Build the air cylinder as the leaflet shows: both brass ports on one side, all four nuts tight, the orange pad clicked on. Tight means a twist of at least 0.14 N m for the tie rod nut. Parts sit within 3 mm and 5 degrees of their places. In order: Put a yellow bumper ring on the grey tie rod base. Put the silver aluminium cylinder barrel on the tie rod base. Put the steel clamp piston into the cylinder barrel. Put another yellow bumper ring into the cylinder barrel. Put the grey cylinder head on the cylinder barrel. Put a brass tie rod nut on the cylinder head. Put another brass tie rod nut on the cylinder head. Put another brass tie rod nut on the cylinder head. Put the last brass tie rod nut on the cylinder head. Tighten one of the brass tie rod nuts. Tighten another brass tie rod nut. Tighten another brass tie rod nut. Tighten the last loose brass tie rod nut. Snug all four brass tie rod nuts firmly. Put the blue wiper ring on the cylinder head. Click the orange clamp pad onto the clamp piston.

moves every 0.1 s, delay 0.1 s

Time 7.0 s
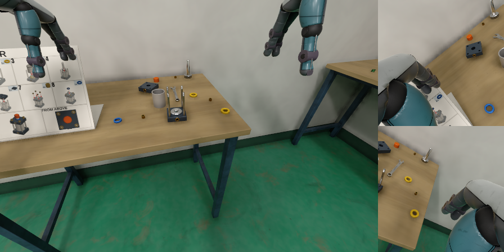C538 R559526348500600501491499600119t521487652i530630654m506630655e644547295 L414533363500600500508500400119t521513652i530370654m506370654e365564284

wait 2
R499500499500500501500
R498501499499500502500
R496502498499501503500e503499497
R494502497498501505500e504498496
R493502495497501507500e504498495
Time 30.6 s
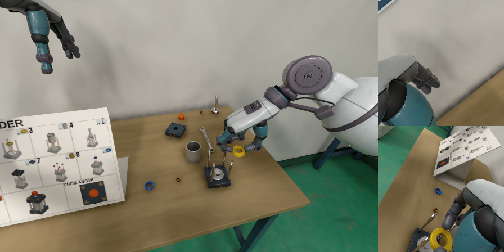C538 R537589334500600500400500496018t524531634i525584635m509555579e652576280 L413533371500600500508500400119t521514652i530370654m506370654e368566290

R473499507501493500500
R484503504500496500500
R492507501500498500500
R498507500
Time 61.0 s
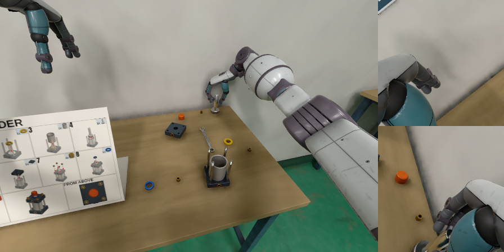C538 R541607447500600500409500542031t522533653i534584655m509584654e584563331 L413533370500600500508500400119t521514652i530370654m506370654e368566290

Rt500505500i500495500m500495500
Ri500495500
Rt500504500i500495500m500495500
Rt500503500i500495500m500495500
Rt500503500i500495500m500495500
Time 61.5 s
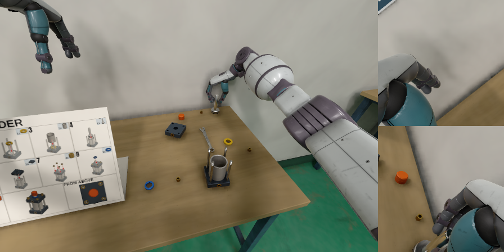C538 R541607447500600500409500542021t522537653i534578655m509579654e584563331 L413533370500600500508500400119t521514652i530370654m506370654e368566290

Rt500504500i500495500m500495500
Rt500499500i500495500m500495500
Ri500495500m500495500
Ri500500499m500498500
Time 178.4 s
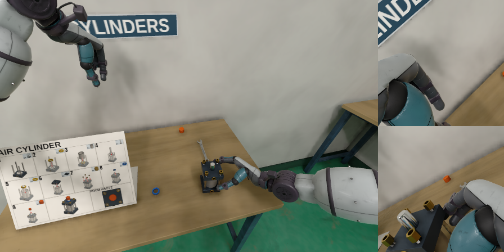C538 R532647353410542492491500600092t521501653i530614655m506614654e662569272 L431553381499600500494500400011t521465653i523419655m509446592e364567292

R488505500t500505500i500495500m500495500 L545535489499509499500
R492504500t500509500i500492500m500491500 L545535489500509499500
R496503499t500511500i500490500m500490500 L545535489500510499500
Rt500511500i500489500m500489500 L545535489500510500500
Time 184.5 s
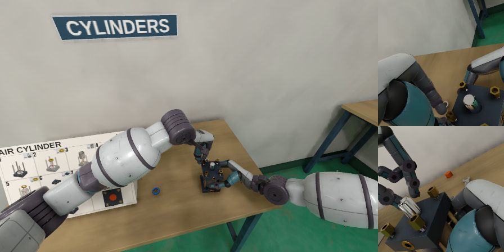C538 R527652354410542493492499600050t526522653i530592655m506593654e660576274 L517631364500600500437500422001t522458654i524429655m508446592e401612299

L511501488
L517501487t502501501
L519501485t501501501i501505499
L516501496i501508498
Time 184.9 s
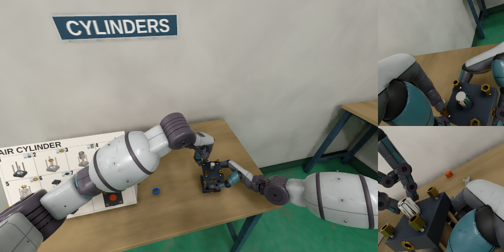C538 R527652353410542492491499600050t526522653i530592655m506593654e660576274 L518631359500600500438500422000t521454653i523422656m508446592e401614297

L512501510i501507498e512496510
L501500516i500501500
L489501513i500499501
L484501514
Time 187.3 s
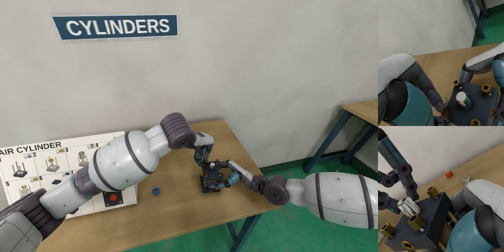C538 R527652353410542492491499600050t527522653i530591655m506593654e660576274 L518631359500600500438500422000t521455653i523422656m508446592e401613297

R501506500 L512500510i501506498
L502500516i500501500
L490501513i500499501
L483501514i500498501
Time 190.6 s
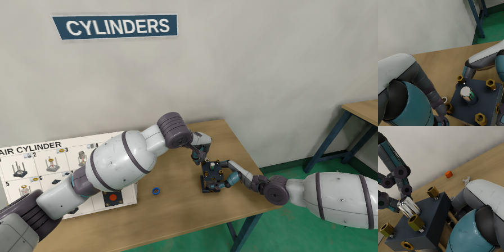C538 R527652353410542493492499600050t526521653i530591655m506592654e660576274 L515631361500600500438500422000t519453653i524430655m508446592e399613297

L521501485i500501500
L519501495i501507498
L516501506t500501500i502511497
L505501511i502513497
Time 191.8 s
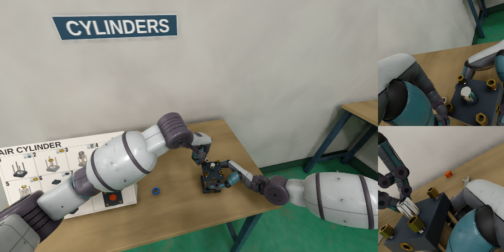C538 R527652353410542493492499600050t526520653i530590655m506591654e660576274 L515631361500600500438500422000t522450651i525433653m508446587e399614297

L520501485i499494502m500501504
L522503492i499495502
L522506503m500499502
L512507508
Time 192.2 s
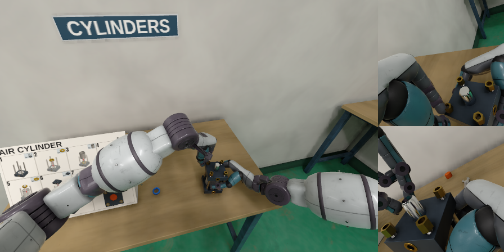C538 R528652353410542493492499600049t526518653i530587654m507589652e660576274 L520630360500600501438501421000t521454653i523424656m508447591e402614299

L495501513i501502499
L485500516t503492498i500502499
L484500516t501491497
L485500505t501492498i500501500
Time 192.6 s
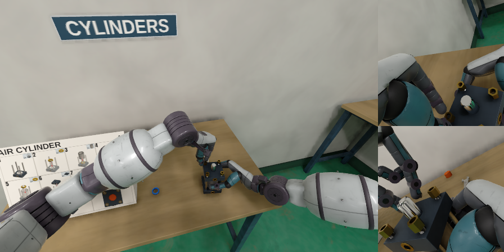C538 R527652353410543493492499600050t525519653i530588654m506590653e659577274 L519631362500600500437500422002t521460654i524427655m508446593e402613299

L488502491t500499500
L498502487t499502501
L511501489
L517501489
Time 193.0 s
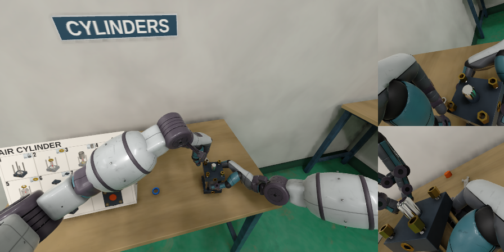C538 R528652353410543493492499600050t525519653i530588654m506590653e660577274 L515631361500600500437500422000t522454653i524428655m508446593e399613297

L517501487
L517501495
L514501508i502510497
L504501512i502512497e504495507
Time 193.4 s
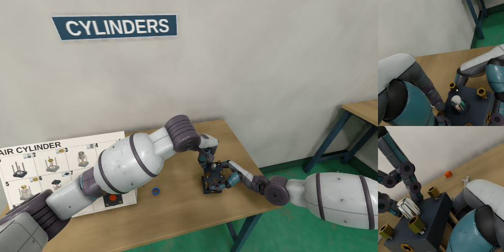C538 R527652353410543493492499600050t525519653i530588654m506590653e659576274 L521631358500600500438500422002t521456654i523422657m508446593e403615298

L491502512i502510497
L484502515t500493498i500502499
L484502517t499492498i500499501
L487501511t499492498i499498501
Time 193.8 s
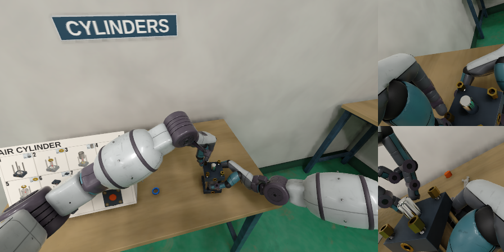C538 R527652353410543493492499600050t525519653i530588654m506590653e659577274 L518631363500600500437500422000t521457654i525431654m508446593e402613299

L489501501t500499500
Li500499500
L497501499t500502500
hold
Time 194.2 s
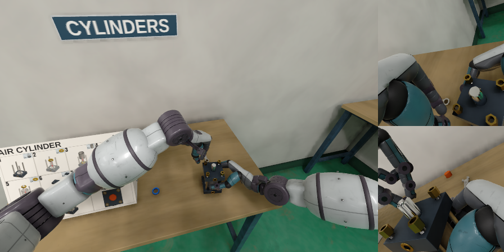C538 R527652353410543493492499600050t525519653i530588654m506590653e659577274 L514631364500600500437500422000t521454653i524429655m508446593e399612298

Lt500501500
L501501500
R499507500 L502501494500503500500
R499509500 L504501489500505500500
R499509500 L509501488
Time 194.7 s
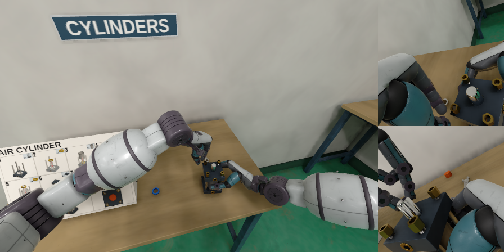C538 R527652353410542493492499600050t525519653i530588654m507589652e659577274 L515631362500600500435500424000t521455653i524429655m508446593e399612298

L515501490
L518502488
L518502485i501506498
L515501495i501510498
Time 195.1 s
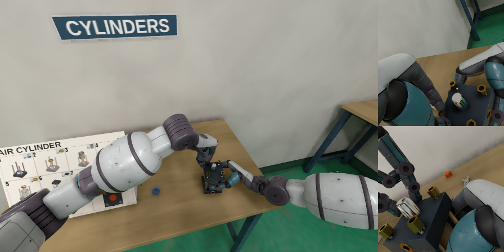C538 R528652353410542493492499600050t525518653i530587654m507589652e660577274 L519631358500600500434500425002t521455653i523421657m508446593e401614298

L518501504i502513497
L507501510i502517496
L493501511i502516496
L485501514t499496499i502514496
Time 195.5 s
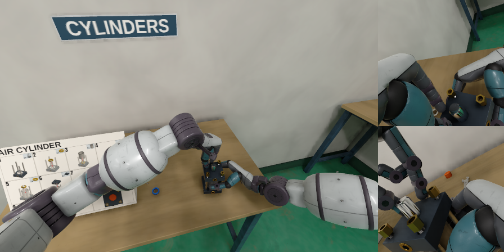C538 R527652353410542493492499600050t526518653i530587654m507589652e659577274 L523631359500600500435500424004t522459654i523423656m508446593e405614300

L484501517t495495499i502512496
L485502513t493493498i500502499
L485502506i500502500
Lt496491498i500497501
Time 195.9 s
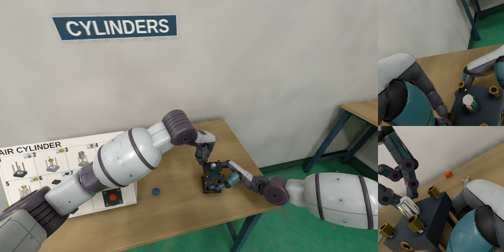C538 R527652353410542493492499600049t526519653i530588654m507590652e659577274 L518631363500600500434500425000t521456653i525435653m508446593e402613299

L497501500t500499500i499495501
Lt501502501i499495501
Lt502503501
hold
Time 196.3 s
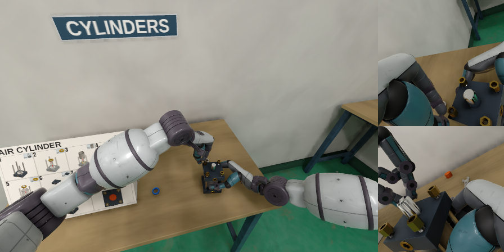C538 R527652353410542493492498600049t526519653i530588654m507590652e659577274 L516631363500600500434500425000t520454653i524429655m508446593e400613298

hold
L500501502
L500501503
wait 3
L499494501e498494504
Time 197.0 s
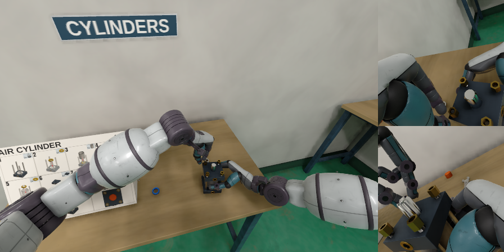C538 R527652353410542493492498600049t526519653i530588654m507590652e659577274 L516631363500600500434500425000t521455653i524429655m508446593e400613298

L500487501
L501478501
L504476498
L513482490
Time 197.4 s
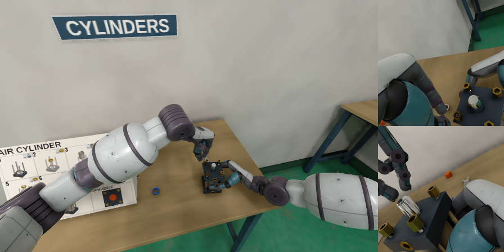C538 R527652353410542493492498600049t526519653i530588654m507590652e659577274 L517624363500600500434500425000t521455653i524428655m508446593e400610300

L522493482
L529499476
L530501475
L524506480
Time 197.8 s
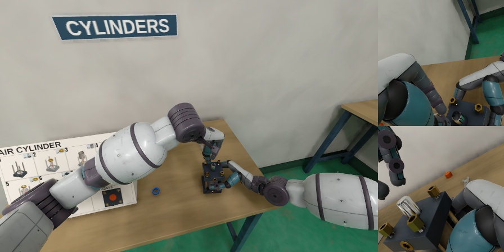C538 R527652353410542493492498600049t526519653i530588654m507590652e659577274 L526621354500600500434500425000t521455653i524428655m508446593e405610303

L517511487
L508514495
L502512499
L499508502500499500500
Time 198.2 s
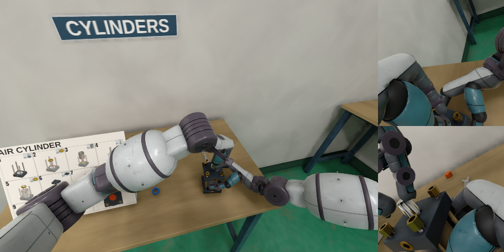C538 R527652353410542493492498600049t526519653i530588654m507590652e659577274 L532625349500600500434500425000t521455653i524428655m508446593e411613304

hold
hold
hold
L500504502500502500500
L501507501500503500500
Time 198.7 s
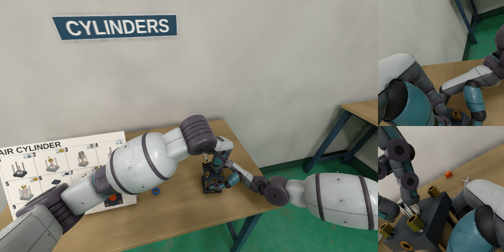C538 R527652353410542493492498600049t526519653i530588654m507590652e659577274 L532626349500600500435500424000t521455653i524428655m508446593e411614303

L501510501500505500500
L501511501499506500500
L500509502499505500500
L500506501
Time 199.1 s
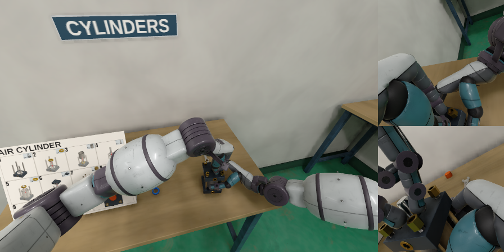C538 R527652353410542493492498600049t526519653i530588654m507590652e659577274 L532629349500600500429500429000t521455653i524428655m508446593e410615302

L497504498500501500500
L495502494e492499496
L502501492e498499499
L511501491
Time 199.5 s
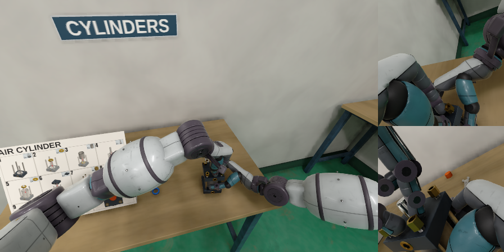C538 R527652353410542493492498600049t526519653i530588654m507590652e659577274 L531630348500600500428500430000t521455653i524427655m508446593e408615301

L516502487i500504499
L516502483i501508499
L515501493i501510498
L513500509i501508498
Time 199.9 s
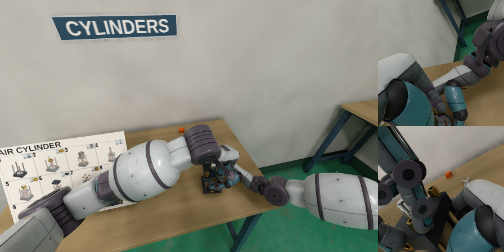C538 R527652353410542493492498600049t526519653i530588654m507590652e659577274 L536631342500600500428500430000t521455653i524428656m508446593e411616301

L503500517i500500499
L491502516i500498500
L485501516
L485502518
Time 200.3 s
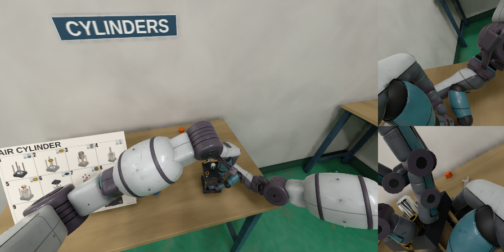C538 R527652354410542493492499600049t526520653i530589655m507590653e659577274 L536630347499600500428499431000t527456654i524430654m508446593e413615303

L484502509t493497499
L485502496t495494498
L496501488t499497499
L509501488t501499500
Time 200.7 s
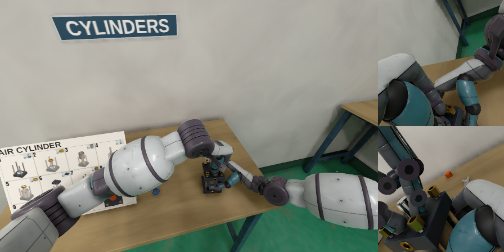C538 R527652353410542493492499600049t526519653i530588654m507590652e659577274 L531631348500600500428500430000t520456653i524429655m508446593e408615301

L516501485
L517502482t501501500i501507499
L516502493i502511498
L513501509
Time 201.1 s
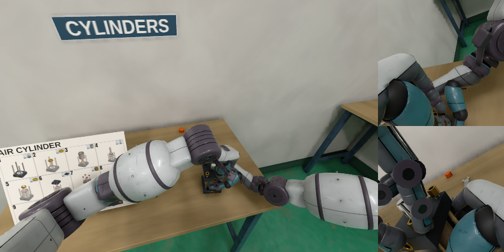C538 R527652353410542493492499600049t526519653i530588654m507590652e659577274 L535630343500600500428500430000t521455653i524425656m508446593e412617301

L503500516i500501500
L491501515i499498500e490494501
L485501516
L484502518t495499500
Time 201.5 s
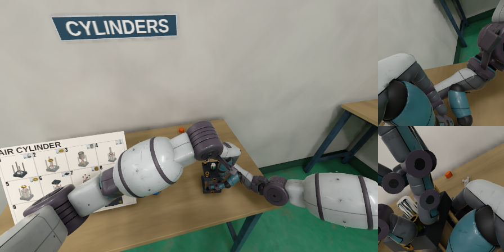C538 R527652353410542493492499600049t526520653i530588655m507590653e659577274 L537630346500600500428499431000t526456653i524430655m508446593e413616303

L484502509t494497499
L486502496t495494498
L497501488t499498499
L509501488t501500500
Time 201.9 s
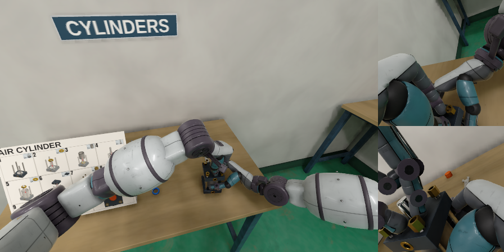C538 R527652353410542493492499600049t525520653i530588654m507590652e659577274 L531631348500600500428500430000t520455653i524427655m508446593e408615301

L515501485
L516502483i501508499
L515501493i502511498
L513501508i501508498
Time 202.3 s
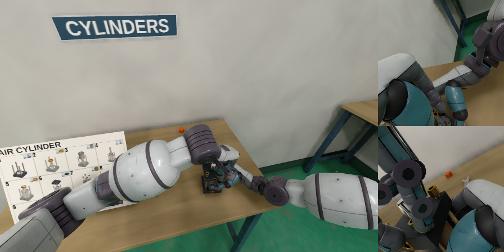C538 R527652353410542493492499600049t525520653i530588654m507590653e659577274 L536631342500600500428500430000t521455653i524427656m508446593e411616301

L503501516i500501499
L491502516i499498500
L485501516
L485501517t495499500i500498501
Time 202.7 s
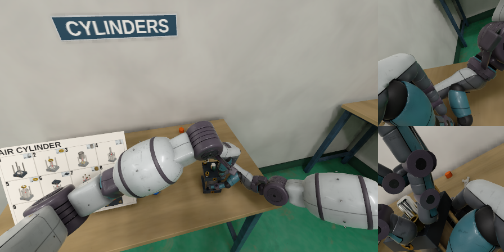C538 R527652354410542493492499600049t526520653i530589655m507590653e659577274 L536630347499600500428499431000t526457654i524430654m508446593e413616303

L485502509t494496499
L486501496t496494498
L497501488t499498500
L509501487t501500500
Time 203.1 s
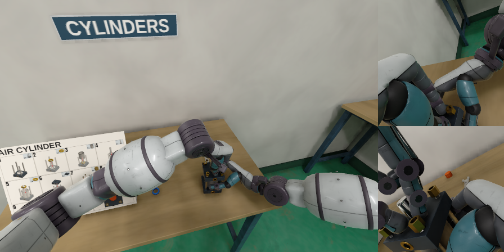C538 R527652353410542493492499600049t525520653i530588654m507590652e659577274 L531631348500600500428500430000t520455653i524428655m508446593e409615301

L515502485e509502503
L516502483i501508498
L515501494i502511497
L513501509i501508497
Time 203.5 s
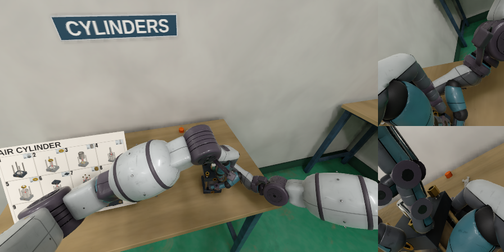C538 R527652353410542493492499600049t525520653i530588655m507590653e659577274 L536631342500600500428500430000t521455653i524427655m508446593e411616301

L503500516i500501500
L492501514i499498501
L489501508
hold
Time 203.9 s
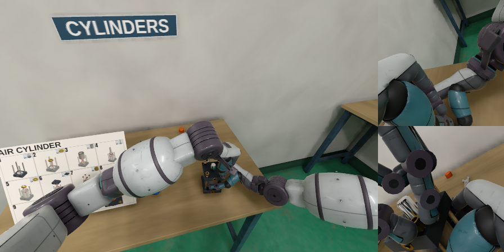C538 R527652354410542493492499600049t525520653i530589655m507590653e659577274 L537630346499600500428499430000t526456654i524430655m508446593e413615303

Lt495498499i500499500
Lt495497499
L499502505t495496499
L495501511t495495499
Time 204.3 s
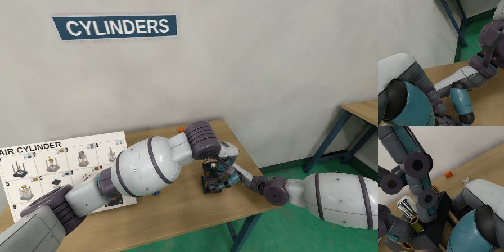C538 R527652354410542493492499600049t525520653i530589655m507590653e659577274 L536630347500600500428500430001t523458654i524428655m508446593e412615303

L491501515t495494499
L486501507t496492498
L486502494
L496501487t502500500
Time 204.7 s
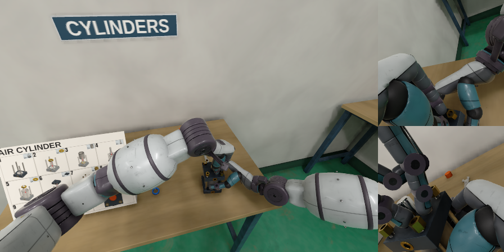C538 R527652353410542493492499600049t525520653i530588654m507590653e659577274 L532630349500600500428500430000t518453653i524428655m508446593e410614302

L509501488t503502501
L516502486t503503501i501505499
L517502482i501509498
L516501493i502511498
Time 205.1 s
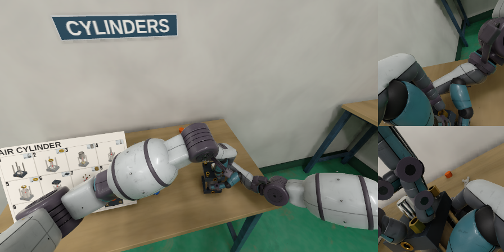C538 R527652353410542493492499600049t525519653i530588654m507590652e659577274 L535631344500600500428500430001t521455653i523421657m508446593e410616301

L513500508i501508498
L503501516i500501500
L491502515i500498501
L485501516
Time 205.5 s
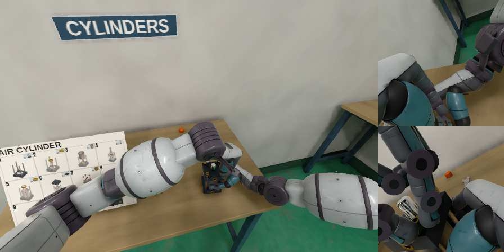C538 R527652353410542493492499600049t525520653i530588655m507590653e659577274 L538630346499600500428499431000t524456654i524431655m508446593e415616303

L485502517t495499499i500498500
L484502509t493497499e484496497
L486502496t495495498
L497501488t499498499
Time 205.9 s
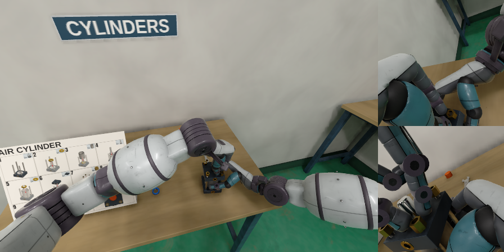C538 R527652353410542493492499600049t525520653i530588654m507590653e659577274 L532630349500600500428500430000t521456653i524429655m508446593e410615302

L509501487t501500500
L515502485i500504499
L516502483i501509498
L515501493i502512497
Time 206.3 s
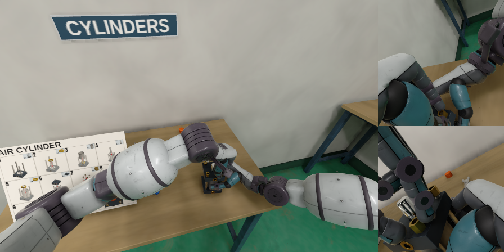C538 R527652353410542493492499600049t525520653i530588654m507590653e659577274 L535630344500600500428500430001t521455653i523421657m508446593e410616301

L513501508i501509498
L503501516i500501500
L492501515i499497501
L485500516
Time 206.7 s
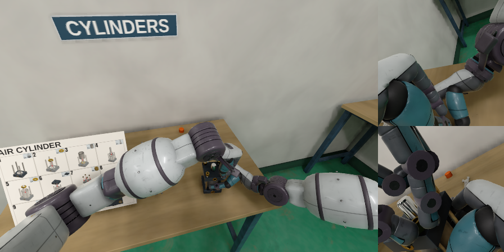C538 R527652353410542493492499600049t525520653i530589655m507590653e659577274 L538630345499600500428499430000t524456653i525431654m508446593e415616303

L485501517
L484502509t494497499
L486503496t495495499
L497502488t499498500
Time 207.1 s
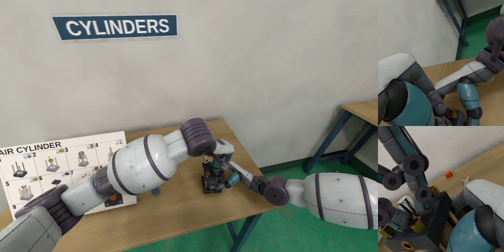C538 R527652353410542493492499600049t525520653i530588655m507590653e659577274 L532630349500600500428500430000t521456653i524429655m508446593e410615302

L509500487t501500500
L515501485i501504499
L516502483i501508498
L516502493i502512497
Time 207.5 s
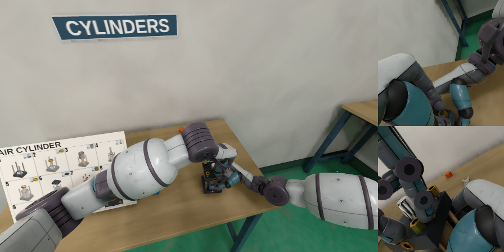C538 R527652353410542493492499600049t525520653i530588654m507590653e659577274 L535630344500600500428500430001t521455653i523421657m508446593e410616301

L514501508i501509498e512496508
L503501516i500501500
L491501515i500498501
L485501516
